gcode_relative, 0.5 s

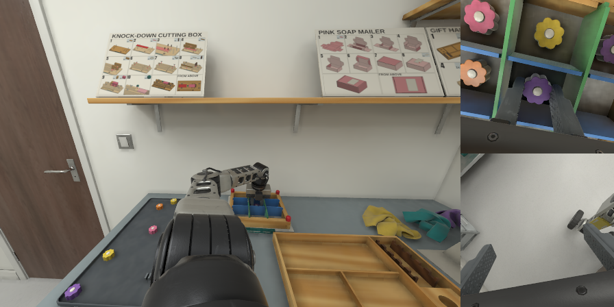R 273 -289 341, -32 -34 -88, -73 68 0, 110. L 299 709 56, 4 17 -98, 97 -24 0, 32. Base. Head 80 18. Camera 56 92 539, 17 94 -31, 98 -17 0

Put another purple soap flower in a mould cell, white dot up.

T2 G91 G1 X0.1 Y0.0 Z-13.7 A0.0 B0.0 C0.0 S28.8
